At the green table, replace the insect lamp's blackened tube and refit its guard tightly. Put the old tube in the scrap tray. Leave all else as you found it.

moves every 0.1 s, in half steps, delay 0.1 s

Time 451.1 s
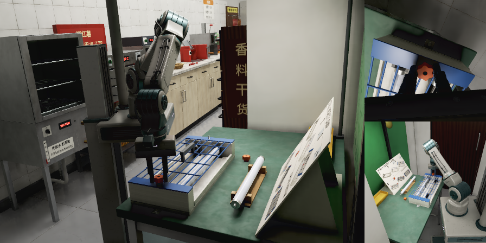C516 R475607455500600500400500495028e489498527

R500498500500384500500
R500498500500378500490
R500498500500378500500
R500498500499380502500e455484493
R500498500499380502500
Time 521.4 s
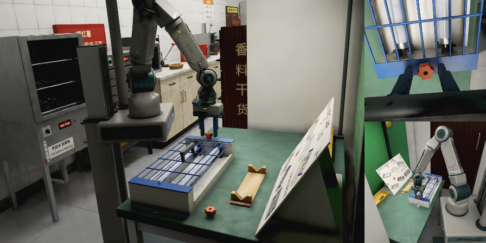C516 R519605545499600500403499524045e469473543

R500500500502378501500
R500502500500378500500
R500502500500378500500e470532454
R499500502502384501500
R500500500502410501500
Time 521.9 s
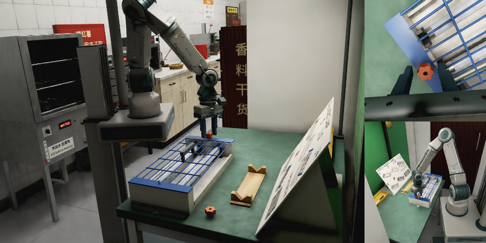C516 R519605545500600500436500424045e461481531

R502500501500440500476
R502500501500468500500
R500500500500494500500
R498502499500544500500
R498502499500592500500
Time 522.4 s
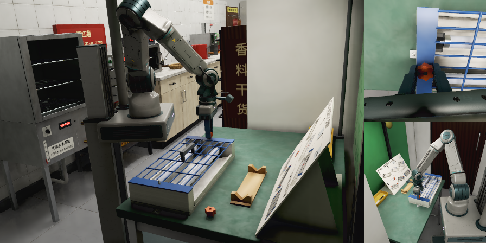C516 R519605545500600500465500406028e460482530

R498502499498618499500e524472537
R498502499498622499490
R500502500498622499500
R500500500498622499500
R500500500498622499500
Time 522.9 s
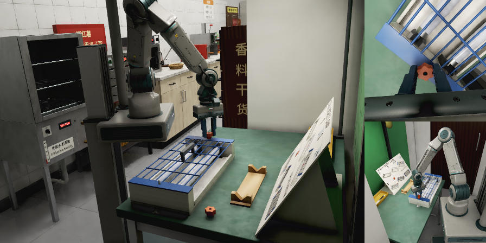C516 R519605545500600500401500484028e467475540

R500500500498620499500
R502500501499620497500
R502500501499620497500
R502500501499620497500
R503500499498620499500e524488533
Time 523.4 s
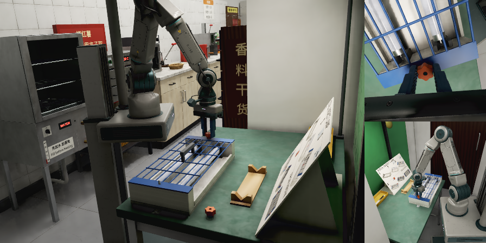C516 R518605545500600501441499580028e474470551

R503500499498622499500
R503500499499622497500
R503500497499620497500
R503500497498620499500
R503500497498620499500
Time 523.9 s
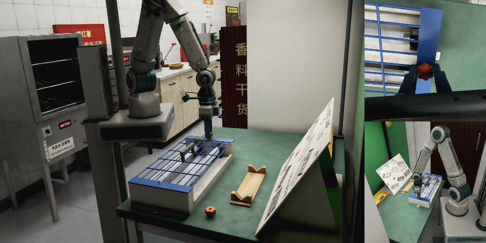C516 R518605545500600501545499589028e480468559

R503500497498620499500
R503500497498620499500
R503500497498620499500
R501500496498622499500
R501500496498622499500e517500524
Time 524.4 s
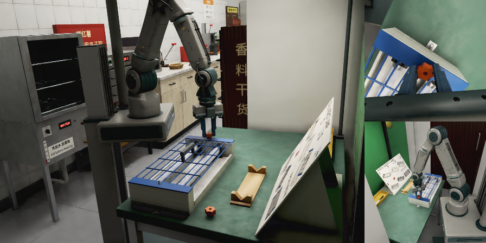C516 R518605545500600501600500501028e486467567

R501500496498620499500
R501500496500620500500
R501502496500620500500
R499502497500620500500
R499502497500620500500
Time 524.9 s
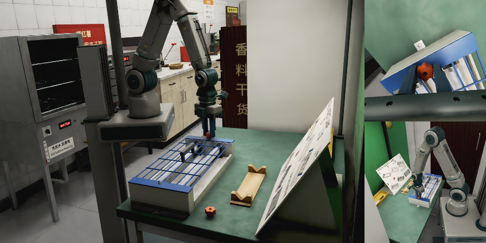C516 R518605545500600501546501411028e491468574

R499502497500620500500
R498502499500620500500
R498502499501614498500
R500502500501572498500
R500502500502528501500
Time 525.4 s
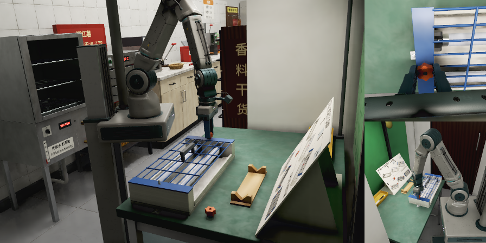C516 R518605544500600500453500412028e496469580

R500502500502504501500
hold
R500502500500496500516
R500500500500482500500
R500500500500460500500
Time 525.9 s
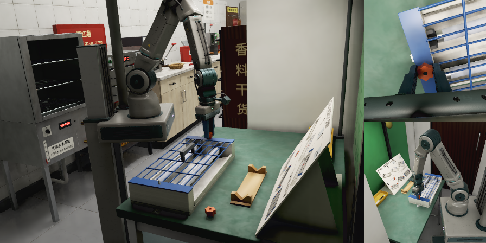C516 R518606544500600500444500417044e496469581

R500498500500424500500e482494474
R500498500500394500500
R501498498500380500500
R500500500500378500500
R500500500500378500500
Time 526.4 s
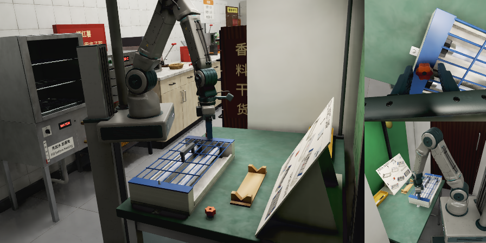C516 R518605544500600500523500403044e491467574

R500500500499378502500
R500500500497378501500e477498472
R500500500500378500500
R498500499500378500500
R500500500500378500500
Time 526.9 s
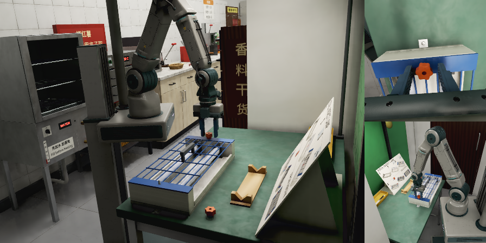C516 R518605544500600500597500478044e486467567

R502500501499378502500
R500500500499380502500
R498500499500380500500
R497500501500378500500
R500500500499378502500e475506465
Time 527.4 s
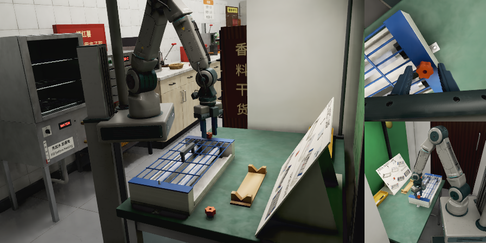C516 R519605545500600500563500577044e480468560

R500500500499378502500
R501500498499378502500
R500500500501378503500
R500502500501378503500
R500500500500378500500
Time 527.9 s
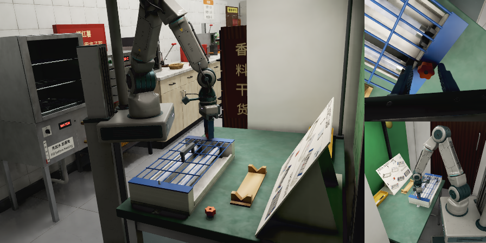C516 R519605545500600500458500591044e474470551

R499500502500378500500e470516461
R499500502499378502500
R500502500501378503500
R500500500502378501500
R500500500502378501500
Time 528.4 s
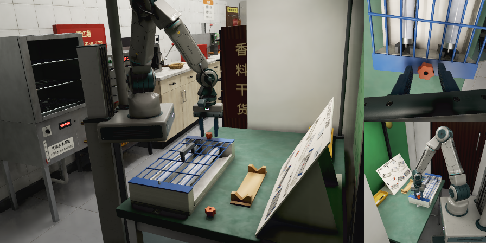C516 R519605545500600500400500502044e467475540

R498500499500378500500e470530454
R500502500500378500500
R499502502502384501500
R499500502501410503500
R502500501500440500476
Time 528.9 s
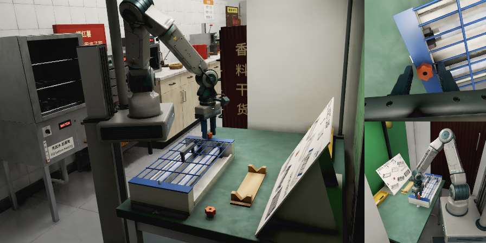C516 R519605545500600501451500413044e460482530

R500500500500468500500
R500500500500494500500
R500500500500544500500e506492511
R500500500500592500500
R500500500498616499490
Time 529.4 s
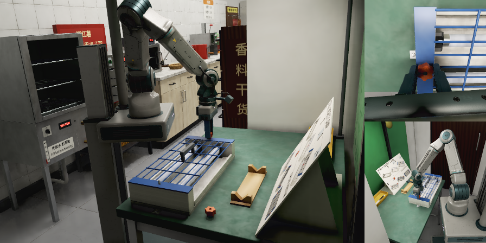C516 R519605545500600500450500414028e461481531

R500500500498622499500
R500500500499622497500e527472541
R500500500498620499500
R500500500498620499500
R500500500498620499500
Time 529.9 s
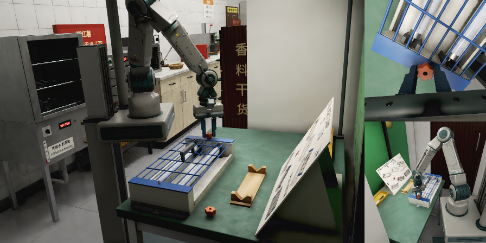C516 R519605545500600501400500505028e469474542

R503500499498620499500
R503500499498622499500
R503500499498622499500
R503500499496620499500e524488537
R503500499496620499500
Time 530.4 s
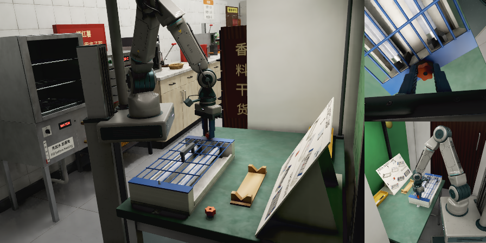C516 R518605545500600501450499587028e474470550

R503500497498620499500
R503500497498620499500
R503500497498620499500
R503500497498620499500
R504500495498620499500
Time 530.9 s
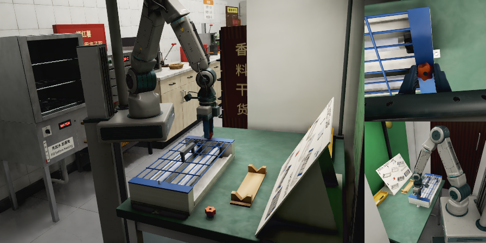C516 R518606545500600501563499577028e481468560

R504500495498620499500
R504500495498620499500
R504500495498620499500
R504500495498622499500
R503500497498622499500
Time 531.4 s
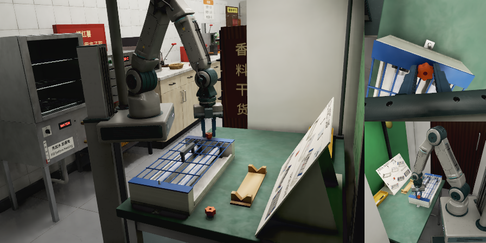C516 R518606545500600501598501479028e487467568

R501500496498620499500e518500524
R501500496500620500500
R501500496500620500500
R501502496500620500500
R501502496500620500500
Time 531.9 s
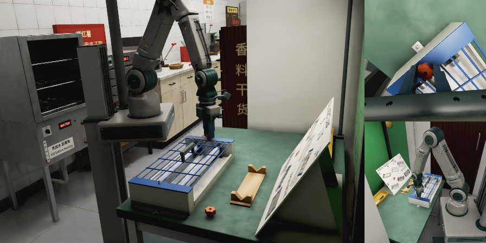C516 R518606545500600500526500403028e492468575

R501502498500620500500
R501502498500612500500
R501502498501572498500
R503502499501528498500
hold
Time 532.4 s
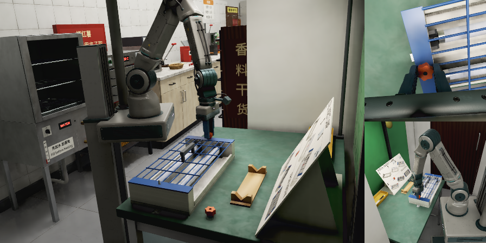C516 R518606544500600500443500418028e497469581

hold
R501500498500482500516
R500500500500458500500
R500500500500424500500e478494472
R499500502500398500500
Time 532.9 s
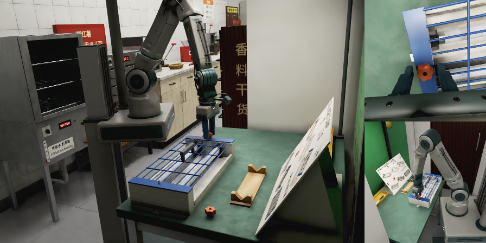C516 R518606544500600499453499412044e496469580

R500498500500384500500
R500498500500382500500
R500500500500382500500
R500500500500382500500
R500500500499382502500
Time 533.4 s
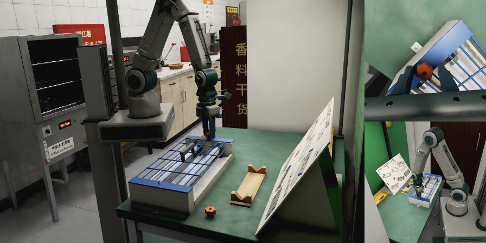C516 R518606544500600500559500419044e489467571

R500500500499382502500
R500500500500382500500e475500469
R500500500500382500500
R498498499500382500500
R500500500499382502500
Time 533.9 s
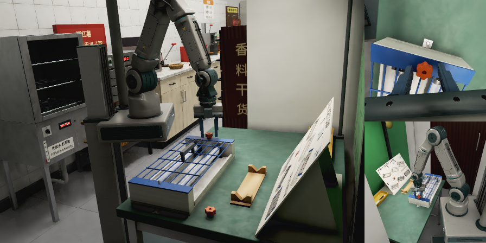C516 R519606545500600500599500514044e484467565

R500500500499384502500
R500500500500384500500e478504468
R500500500500382500500
R498500499499382502500
R500500500499382502500
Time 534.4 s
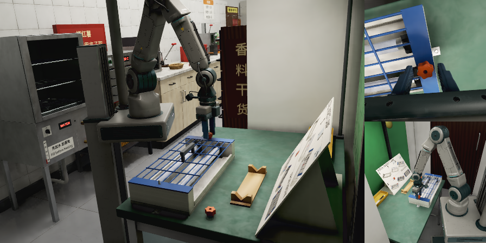C516 R519605545500600500534500594044e479468557

R500500500499382502500e473510464
R500502500501382503500
R500502500502384501500
R500500500500384500500
R497500501500382500500
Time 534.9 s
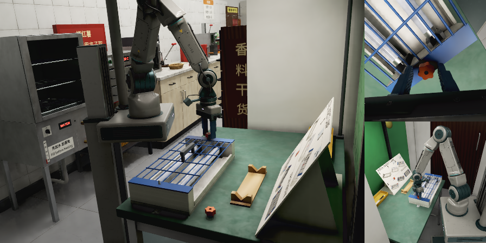C516 R519605545500600500434500575044e472471548

R499500502499382502500
R500500500501382503500e472522457
R502500501502382501500
R501500498502382501500
R500502500500382500500e473528458
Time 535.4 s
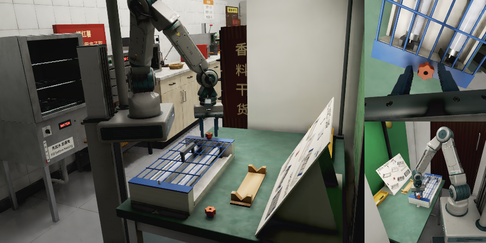C516 R519605545500600500401500487044e466476539

R501502503500388500500
R499500502500412500500
R500500500500442500477
R500500500500468500500
R500500500502494501500
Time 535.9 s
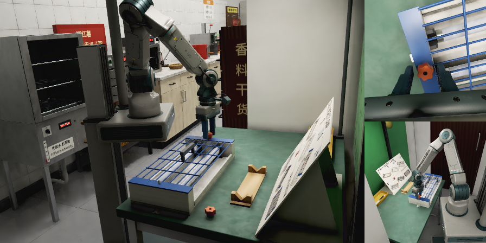C516 R519605545500600500448500415028e461482531

R500500500500542500500e507494509
R500500500500588500500
R500500500500610500490
R500500500498614499500
R500500500498614499500
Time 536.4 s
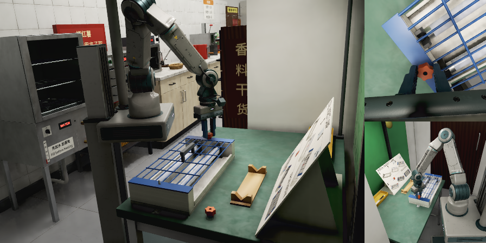C516 R519605545500600501409500459028e465477537

R500500500498616499500
R500500500498616499500
R502500501499614497500e525482535
R503500499499614497500
R503500499499614497500
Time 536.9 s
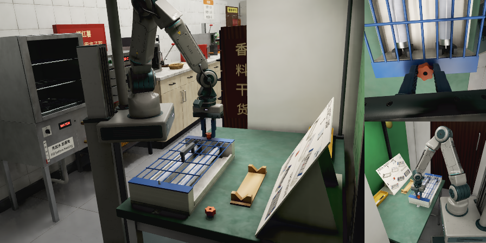C516 R518606545500600501419499559028e472472547

R503500499498614499500
R503500499498614499500
R503500499498614499500
R503500497496614499500
R503500497496614499500
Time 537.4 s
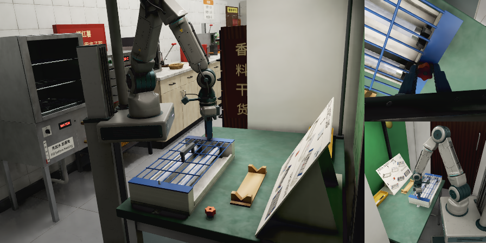C516 R518606545500600501510499600028e479469556

R503500497498614499500e519494529
R503500497498614499500
R503500497498614499500
R503500497498614499500
R503500497498614499500
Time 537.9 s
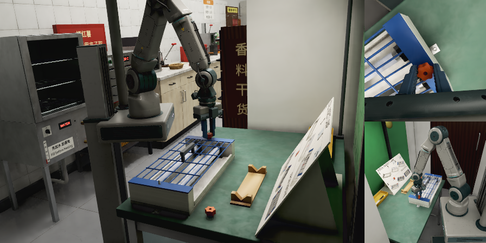C516 R518606545500600501591500542028e484468563

R503500497498614499500
R503500497498614499500
R501500496498614499500
R501500496498614499500e517500522
R501500496498616499500
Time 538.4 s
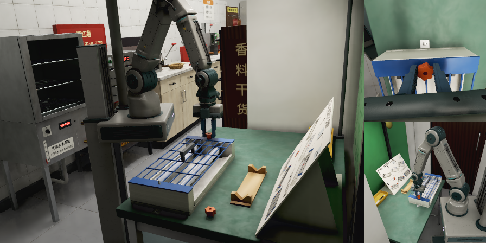C516 R518606545500600501582501443028e489467570

R501502496500616500500
R501502498500614500500
R501502498500610500500
R501502498501594498500
R501502498500574500500
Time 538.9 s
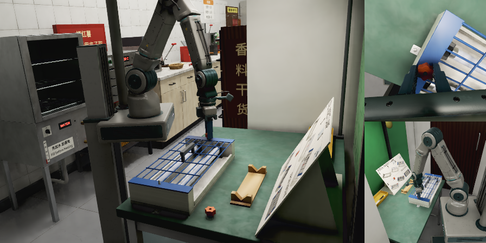C516 R518606545500600500494500400028e494468577

R501502498500544500500
hold
hold
R501500498500502500516
R501498498
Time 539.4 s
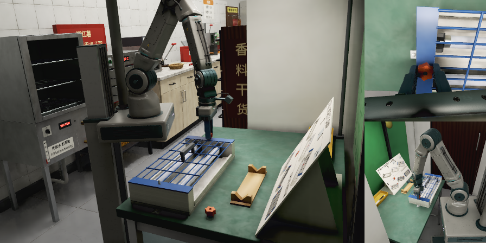C516 R518606545500600500469500405028e495469578

R500498500
hold
hold
hold
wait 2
R499460491500484500500
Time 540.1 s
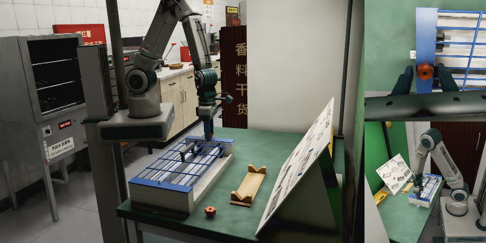C516 R518606544500600500468500405044e495468579

R499424474500468500503
R494426442500448500500
R491456411500432500500
R492482392500424500500
R491492389497424501500
